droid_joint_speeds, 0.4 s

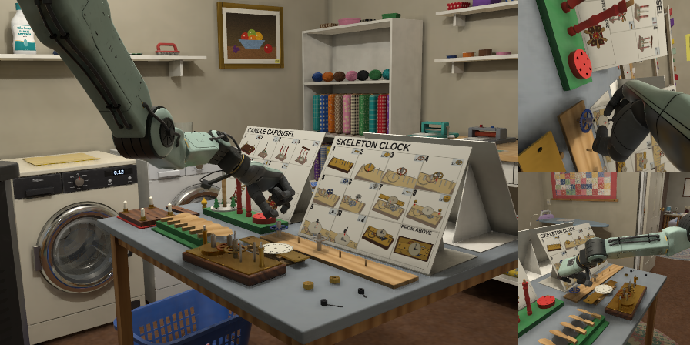R joints -11 36 48 -47 -58 21, 776 -12 70, -2 -59 -81, 100 -8 4, 12, tips 22 34 129, 24 78 130, 8 53 90, -13 48 80. Torso joints 715. Base. Camera -456 -642 415, 86 49 -16, 49 -87 -3

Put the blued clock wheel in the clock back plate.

[-0.01, 0.05, -0.27, -0.11, 0.14, 0.20, 0.90, 0.000, 0.000, 0.000, 0.000, 0.000, 0.000, 0.000, 0.000, 0.000, 0.000, 0.000, 0.000, 0.000, 0.000, 0.000, 0.000]
